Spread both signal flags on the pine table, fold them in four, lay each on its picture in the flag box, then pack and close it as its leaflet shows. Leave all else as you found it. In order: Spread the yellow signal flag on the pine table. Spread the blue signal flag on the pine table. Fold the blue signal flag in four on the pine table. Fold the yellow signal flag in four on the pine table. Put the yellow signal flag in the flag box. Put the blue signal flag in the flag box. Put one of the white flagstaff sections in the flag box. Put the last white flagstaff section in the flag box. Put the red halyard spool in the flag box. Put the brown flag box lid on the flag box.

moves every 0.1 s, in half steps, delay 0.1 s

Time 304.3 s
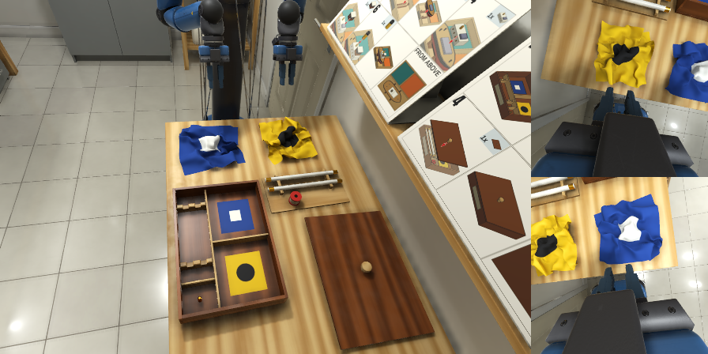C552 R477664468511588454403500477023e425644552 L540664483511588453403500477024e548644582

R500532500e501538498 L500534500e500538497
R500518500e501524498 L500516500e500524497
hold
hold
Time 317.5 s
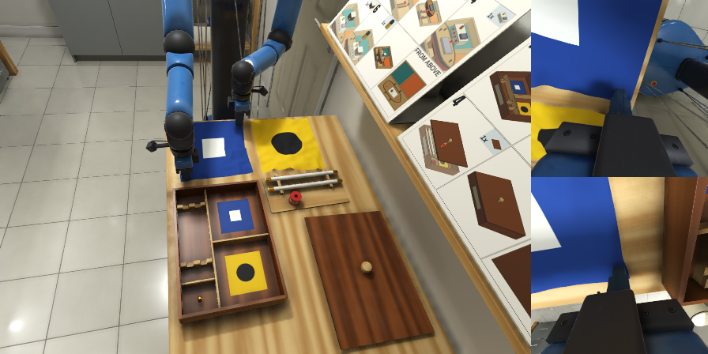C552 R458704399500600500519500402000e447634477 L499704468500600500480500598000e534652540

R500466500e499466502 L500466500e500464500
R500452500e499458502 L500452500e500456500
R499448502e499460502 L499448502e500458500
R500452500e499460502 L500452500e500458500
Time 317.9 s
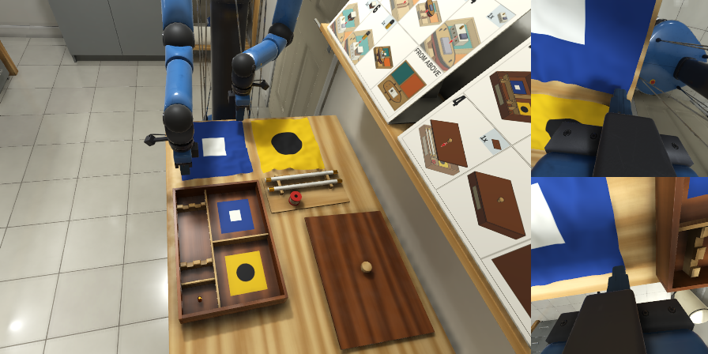C552 R458696398500600500519500402000e447628477 L499696468500600500480500598000e534646540

R500462500e500460500 L500462500e500460500
R500462500e500460500 L500462500e500460500
R500466500e500460500 L500466500e502460501
R500478500e501464498 L500478500e502466501
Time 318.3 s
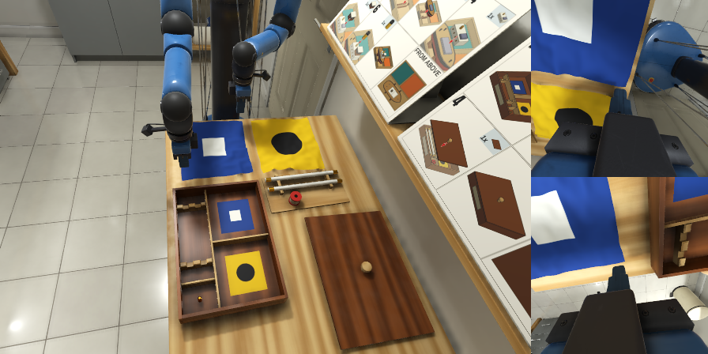C552 R458686398500600500519500402000e447619477 L499686468500600500480500598000e534637540

hold
hold
hold
hold
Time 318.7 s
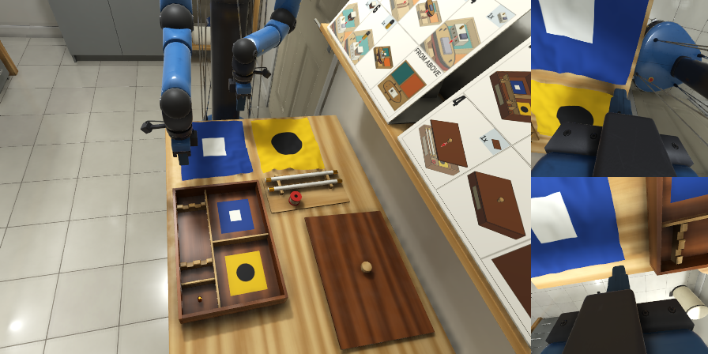C552 R458685399500600500519500402000e447615477 L499685468500600500480500598000e534633540

hold
R499500512500500500510 L501500488500500500510
R497502528500500500515 L504502475500500500515
R494506548 L507506458
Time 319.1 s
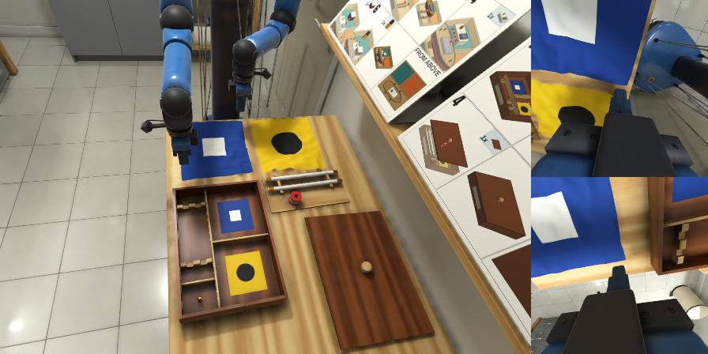C552 R458685399500600500519500402000e447615478 L499685467500600500480500598000e534632539

R489510564500500500528 L510510440500500500528
R487512573 L512510428
R488512576500500500527 L512510428499500502527
R488512576 L510508430
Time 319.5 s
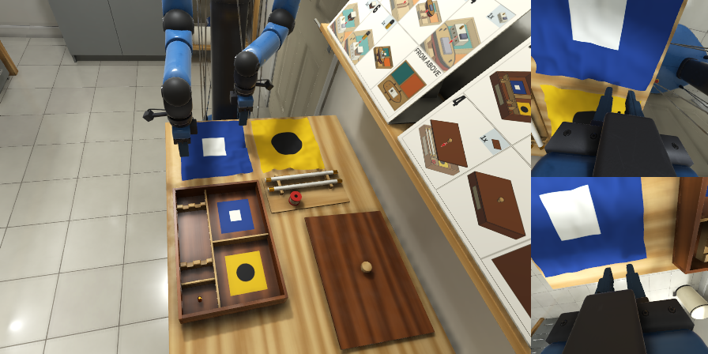C552 R456687414500600500519500402033e445625491 L502687453500600501480499598033e531629529

R488510572500500500504 L511508436498500499504
R492508554 L508506450
R495506534 L507502468
R498502516 L504500485
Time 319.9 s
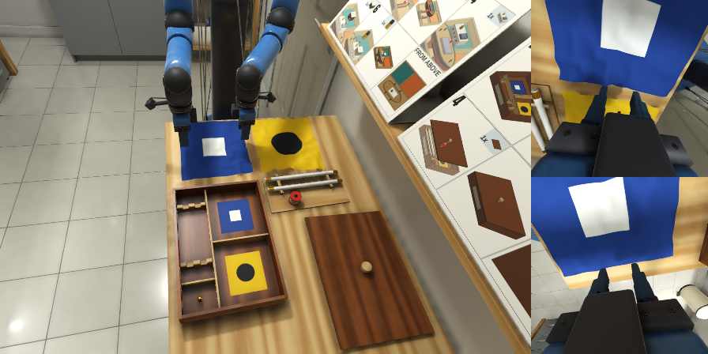C552 R454689428500600499519499402043e443631507 L504689440500600500480500598043e529623516

L501500496
hold
hold
R502508501 L497508500
R500518503 L494518501
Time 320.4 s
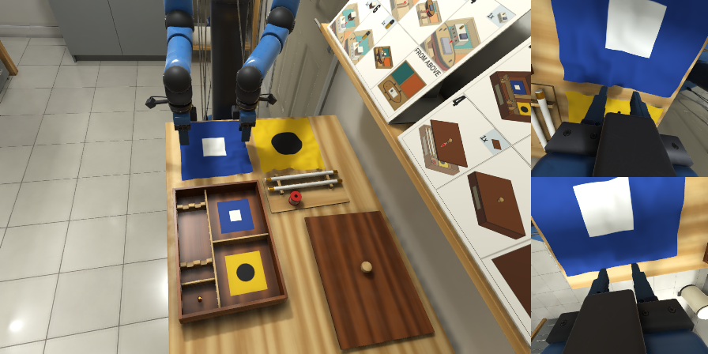C552 R454689429500600500519500402043e442632508 L504689439500600500480500598043e529622515

R502532504 L492530501500502500500
R504542505 L492540501
R504544505 L493544500
R502540504500502500500 L496540499
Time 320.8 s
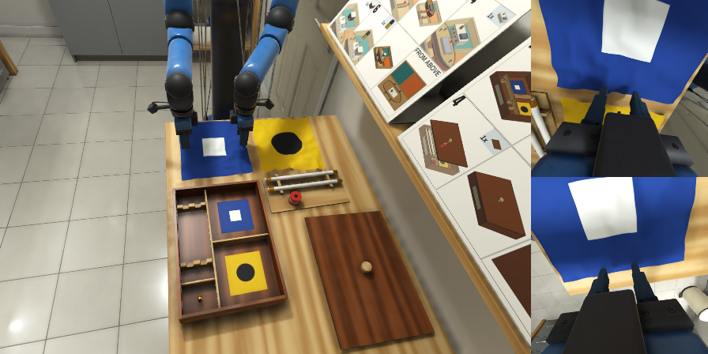C552 R454696430500600500519500402043e442632509 L502696439500600500481500598043e527621513

R502530501 L497532500
R500522500 L499522502
R500514500 L500512500
R499506502 L500506500
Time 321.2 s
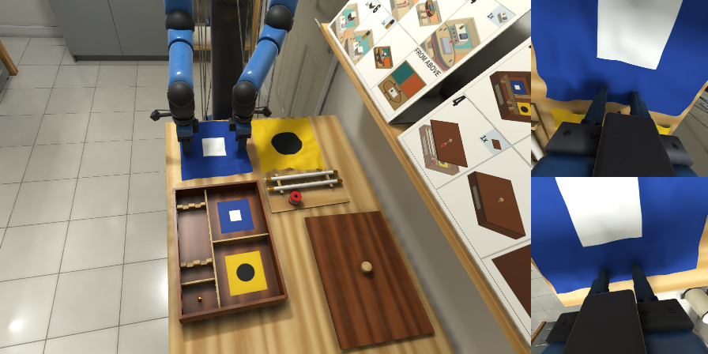C552 R454703430500600500519500402043e443632508 L502703439500600500481500598043e526619511

R500504500 L502504501
R500504500
L502504501502500501500
hold
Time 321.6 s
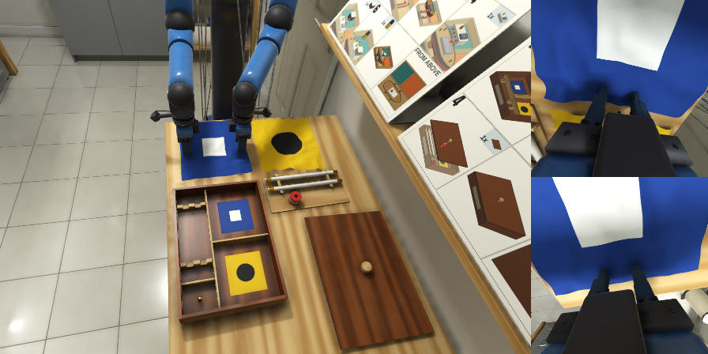C552 R454704430500600500519500402043e443631508 L502704439500600500481500598043e526619510

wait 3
R500504500500500500490 L500506500500500500490
hold
R500504497500500500490 L501506498500500500490
R501504496 L501506496
